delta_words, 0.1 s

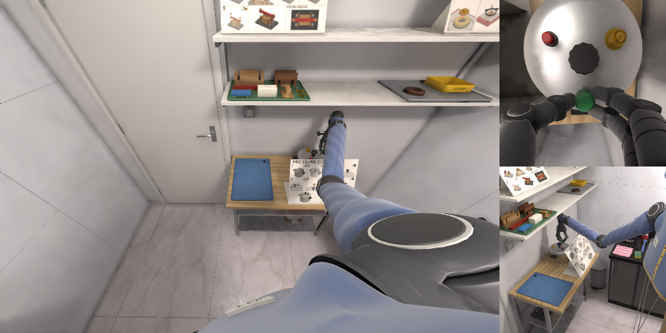R 526 755 931, 1 100 1, 14 -1 99, 18, tips 0 -21 175, 15 21 177, -15 19 177. Base. Head -26 44. Camera 952, 0 70 72, 100 0 0

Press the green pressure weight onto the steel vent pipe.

R left 1 down 11 tipaway 0 close 15t500517493i500485494m500487495 E501500
